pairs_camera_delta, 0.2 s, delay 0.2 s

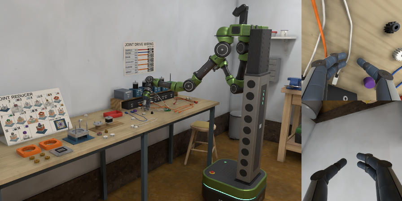R 696 -334 2876, -27 40 88, -85 34 -41, 23, tips 0 -20 145, 12 20 146, -12 20 146. L -40 70 2283, -5 97 25, -34 22 -91, 25, tips 0 21 145, 12 -21 147, -12 -20 147. Base. Camera 1443, 0 -97 -24

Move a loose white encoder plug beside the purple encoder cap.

R: position x=-1 y=+0 z=+0 grip=+1 thumb thumb_x=+0 thumb_y=+0 thumb_z=+0 index index_x=+0 index_y=+0 index_z=+0 middle middle_x=+0 middle_y=+0 middle_z=+0 | L: position x=-16 y=+7 z=-23 rotation rx=-0.2 ry=+0.0 rz=+0.2 grip=-1 thumb thumb_x=+0 thumb_y=+1 thumb_z=+0 index index_x=+0 index_y=+1 index_z=+0 middle middle_x=+0 middle_y=+0 middle_z=+1 | base forward=+0 left=+0 turn_left=+0.0
